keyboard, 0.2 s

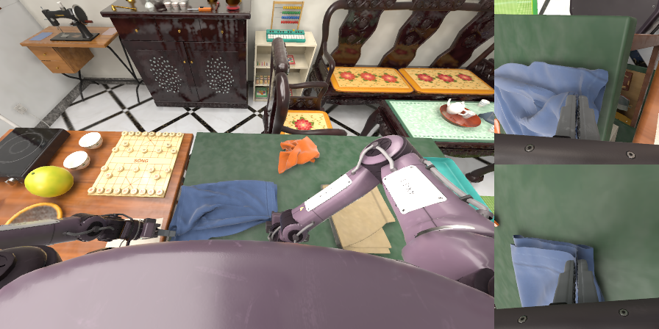R 119 726 187, 2 81 59, -4 59 -80, 3. L -308 721 121, 67 74 4, -75 67 4, 2. Base. Head 2 58. Camera 1520, 0 84 53, 100 0 0

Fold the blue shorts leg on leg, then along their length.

R> x3 L> a4 f7 s5 z14
